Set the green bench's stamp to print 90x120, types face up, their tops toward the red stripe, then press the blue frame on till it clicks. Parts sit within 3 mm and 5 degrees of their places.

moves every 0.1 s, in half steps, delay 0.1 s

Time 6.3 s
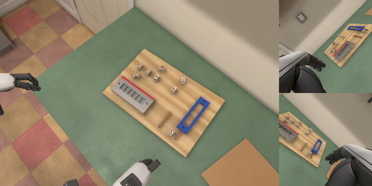C566 R493654255500600500574500567096t515488623i521606624m504606625e478638173 L408641308500600500425500433096t515512623i521394624m504394625e328630287

hold
B501501497
B503505487
B505510475
B508515463
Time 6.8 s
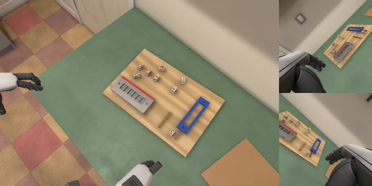C566 R494654254500600500576500565096t515488623i521606624m504606625e478638173 L411640309500600500424500435096t515512623i521394624m504394625e329630289

B511519452
B514522442
B515525435
B517527429
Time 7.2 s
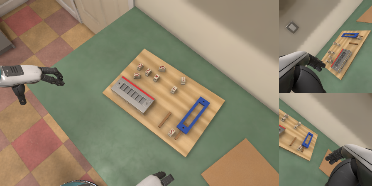C566 R500654247500600500585500552096t515488623i521606624m504606625e472638170 L427641314500600500415500448096t515512623i521394624m504394625e342630306

B518529425
B518529424
B518528425
B517527428
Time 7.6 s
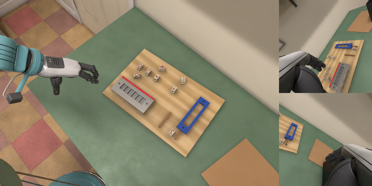C566 R509654235500600500596500529096t515488623i521606624m504606625e461638166 L455641318500600500404500471096t515512623i521394624m504394625e374630334

B516526433
B514523440
B512520448
B509516458
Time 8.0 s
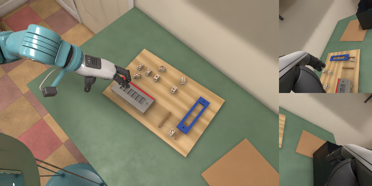C566 R513654226500600500599500512096t515488623i521606624m504606625e455638166 L474641317500600500401500488096t515512623i521394624m504394625e393630344

B506511470
B504507483
hold
hold
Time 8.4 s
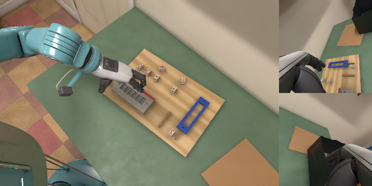C566 R514654221500600500600500504096t515488623i521606624m504606625e451638166 L483641315500600500400500496096t515512623i521394624m504394625e407630350

hold
hold
hold
hold
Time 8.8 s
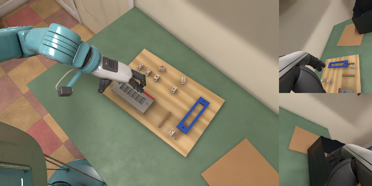C566 R514654221500600500600500505096t515488623i521606624m504606625e451638166 L482641315500600500400500496096t515512623i521394624m504394625e407630350

E512495
E538484
E567472
E582465
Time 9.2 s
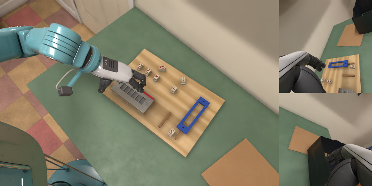C566 R514654221500600500600500505096t515488623i521606624m504606625e451638166 L482641315500600500400500496096t515512623i521394624m504394625e407630350

E575468
E549479
hold
hold
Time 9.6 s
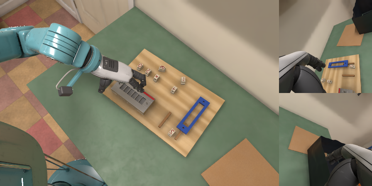C566 R514654221500600500600500505096t515488623i521606624m504606625e451638166 L482641315500600500400500496096t515512623i521394624m504394625e407630350

hold
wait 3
R500502500 L500502500
R500510500e496514507 L500508500e500506503
R500522500e492532514 L500522500e500516506
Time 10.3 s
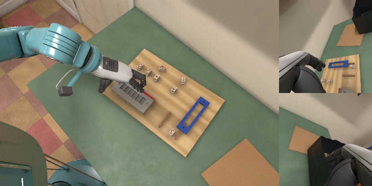C566 R514654221500600500600500505096t515488623i521606624m504606625e450639167 L482641315500600500400500496096t515512623i521394624m504394625e407630350

R500536500e492548517 L500536500e502530507
R500546500e490556516 L501548501e500538506
R500556500e486560514 L504558501499500501500e497538509
R500554500e490556513 L504558501500500503500e499536507
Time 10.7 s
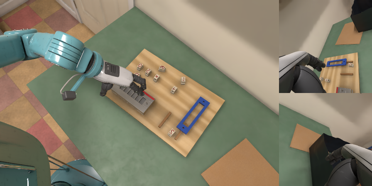C566 R514662221500600500600500505096t515488623i521606624m504606625e448647169 L482648315500600500400500496096t515512623i521394624m504394625e406635351

R500548500e495552511 L503552500e501538504
R500542500e497550511 L501548499500500503500e504542501
R501542499e497550511 L501552499e503544500
R500542500e499550510 L503552500500500503500e503544500
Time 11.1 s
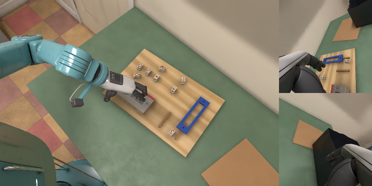C566 R514673221500600500600500505096t515488623i521606624m504606625e446661172 L483661315498600500400498496096t515512623i521394624m504394625e407646352

R500544500e499550510 L503552500500500503500e504544499
R500542500e497550511 L503548500500500503500e506544500
R500542500e496550513 L503552500500500503500e506544500
R500540500e496550516 L503550500500500503500e506542500
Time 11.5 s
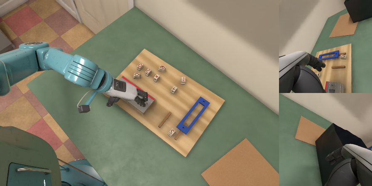C566 R514681221500600500600500504096t515488623i521606624m504606625e446669174 L483671315496600500400496496096t515512623i521394624m504394625e407653352

R500532500e499548518 L501542501500500503500e509540503
R500518500e500536520 L501524501e510530504
Re497518514 L501510501499500501500
L500500500
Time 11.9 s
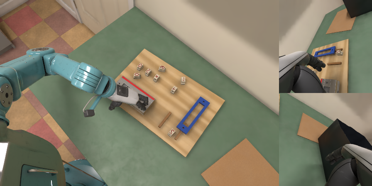C566 R514688221500600500600500505096t515488623i521606624m504606625e445679177 L484679315494600500400494496096t515512623i521394624m504394625e409661352

hold
hold
R500502500
hold
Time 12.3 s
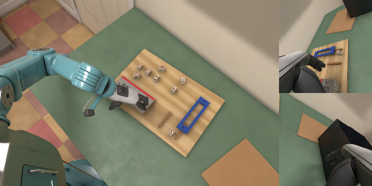C566 R514688221500600500600500505096t515488623i521606624m504606625e445679178 L484679315494600500400494496096t515512623i521394624m504394625e409661352

Li499500500m500513500
Li496500500m500539491
Li495500500m501556468
Li495500500m502546454
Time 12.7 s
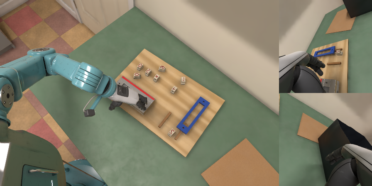C566 R514688221500600500600500505096t515488623i521606624m504606625e445679178 L484679315494600500400494496089t515512623i519395624m504422621e409661352

Lm502522460
hold
Li500499500
hold
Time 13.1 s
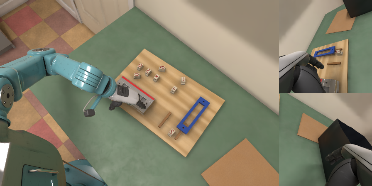C566 R514688221500600500600500505096t515488623i521606624m504606625e445679178 L484679315494600500400494496072t515512623i515395624m506456575e409661352

hold
L501502499
L507504498501504501500
L520510497500512503500e517506494
L538518492499524504500e531512488
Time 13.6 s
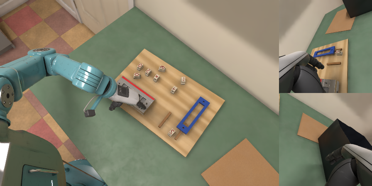C566 R514688221500600500600500505096t515488623i521606624m504606625e445679178 L484679315494600500400494497072t515512623i515395624m506456574e410661352

L553524485497534506500e545514482
L566524480496540504500e559512479
L577522475496546501500e567508476
L584518470496552499500e575504475
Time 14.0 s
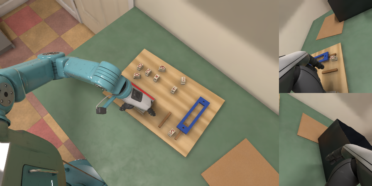C566 R514688221500600500600500504096t515488623i521606624m504606625e445679178 L495684312490599500402490519072t515512623i515395624m506456574e419664349

L586512466494552494500
L583506463496550490500
L577500466496544487500
L566496472497536489500
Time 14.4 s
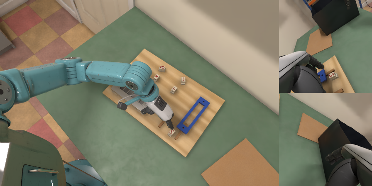C566 R514688221500600500600500504096t515488623i521606624m504606625e445679178 L513687305492600501416493554072t515512623i515395624m506456574e435663343

L549494478498528490500e542486488
L531496485500518492500e524488495
L514498494
hold
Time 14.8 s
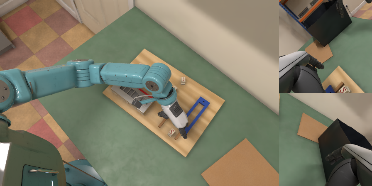C566 R514688221500600500600500505096t515488623i521606624m504606625e445679178 L524686300499600501429499571072t515512623i515395624m506456574e445661340

hold
L503524500499500499500t500499500i500501500
L506548500499502499500t500494501i500506501
L506566500t500488501i500511501
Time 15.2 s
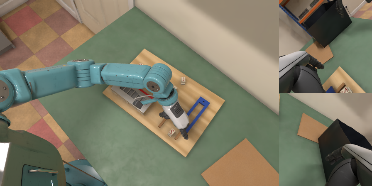C566 R514688221500600500600500505096t515488623i521606624m504606625e445679178 L525687300500600500430500571071t515512623i515396624m506456574e445661340

L503570500500502500500t500485501i500510500
L501564499t500487500
L500552500t500488500i500508499
L500536500t500487500i500510500
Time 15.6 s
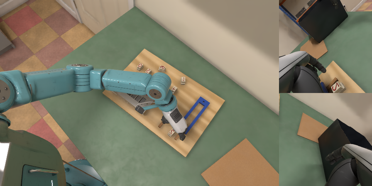C566 R514688221500600500600500505096t515488623i521606624m504606625e445679178 L525703300500600500431500572047t515495624i515410626m506456574e442665337

L500524500t500487500i500511500
L500512500t500489500i500512500
Lt500491500i500511500
Lt500495499i500507499m500500499
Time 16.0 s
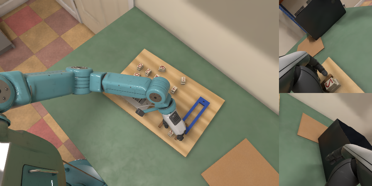C566 R514688221500600500600500505096t515488623i521606624m504606625e445679178 L525707300500600500431500572025t515481624i515424626m506456574e442666336

Lt500502500i500502500m500501500
Lt500499500i500502500
Lt501491499i501511498m500500499
Lt500501500i500501500m500500499
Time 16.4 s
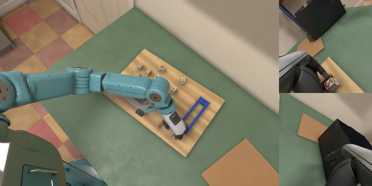C566 R514688221500600500600500505096t515488623i521606624m504606625e445679178 L525707300500600500431500572020t515478624i516430625m506457574e442666336

Lt499498500i499503500m500499500
Lt499498501i499501501m500500501
Lt500496500
Lt500496500i500505500
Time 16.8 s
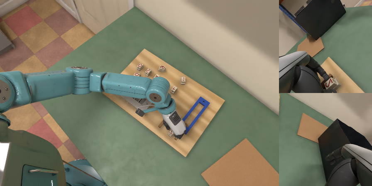C566 R514688221500600500600500505096t515488623i521606624m504606625e445679178 L525707300500600500431500572012t515473624i515435625m506457574e442666336

Lt500495500i500505500
Li501505500
Lt500496500i501505500
Lt500495500i501505500
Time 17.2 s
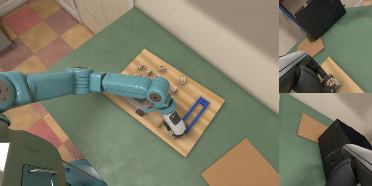C566 R514688221500600500600500505096t515488623i521606624m504606625e445679178 L525707300500600500431500572006t515469625i516440626m506457574e442666336

Lt501494498i501506498m500500499
Lt501489496i501511495m500500497
Lt501484495i502515494
Lt501485495m500500497
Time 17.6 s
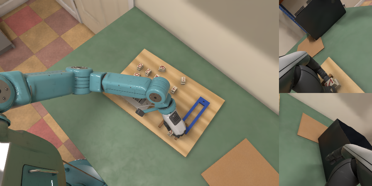C566 R514688221500600500600500505096t515488623i521606624m504606625e445679178 L525707300500600500431500572004t515468624i516442625m507456572e442666336

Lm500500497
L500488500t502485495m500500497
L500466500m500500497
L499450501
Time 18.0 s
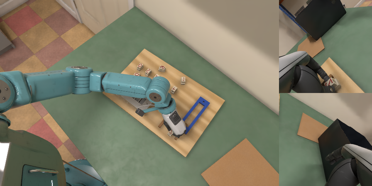C566 R514688221500600500600500505096t515488623i521606624m504606625e445679178 L525704300500600500431500572003t515467624i516442625m507456569e442665337

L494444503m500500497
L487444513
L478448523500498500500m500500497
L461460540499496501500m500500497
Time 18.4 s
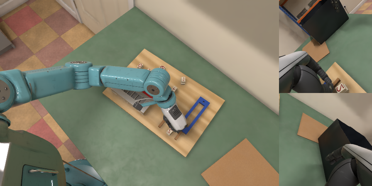C566 R514688221500600500600500505096t515488623i521606624m504606625e445679178 L524694302501600500431501572000t516460622i517449623m507456566e443663339

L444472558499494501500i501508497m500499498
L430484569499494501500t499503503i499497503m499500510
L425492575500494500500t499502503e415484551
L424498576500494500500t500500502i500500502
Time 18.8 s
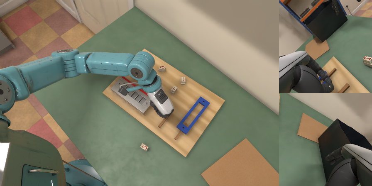C566 R514688221500600500600500505096t515488623i521606624m504606625e445679178 L509688316501600499427501568000t515462624i516447626m506457572e427659352

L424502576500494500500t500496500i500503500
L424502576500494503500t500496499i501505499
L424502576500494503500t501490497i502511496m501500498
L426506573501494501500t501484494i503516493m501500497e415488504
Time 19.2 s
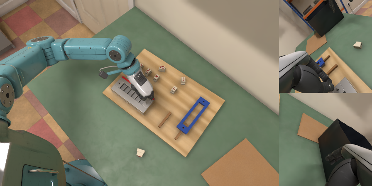C566 R514688221500600500600500505096t515488623i521606624m504606625e445679178 L495688330501600499424501566000t515460624i517449626m506456574e412654358

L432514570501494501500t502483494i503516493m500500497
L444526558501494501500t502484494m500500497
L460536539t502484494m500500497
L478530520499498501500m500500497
